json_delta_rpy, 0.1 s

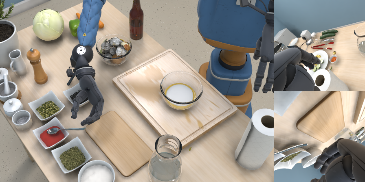R 564 -575 119, 96 -28 -8, 19 82 -54, 20, tips 17 28 123, 25 65 125, 6 65 124, -14 66 121. L 494 -62 333, 0 0 -100, -100 0 0, 96, tips 17 13 122, 29 -106 123, 6 -107 125, -18 -107 121. Camera 1152 -333 1021, -62 -6 -78, -11 99 1

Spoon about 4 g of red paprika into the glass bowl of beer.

{"right": {"position": {"x": -2.0, "y": -0.1, "z": -1.8}, "rotation": {"roll": -3.3, "pitch": 1.0, "yaw": 2.6}}}
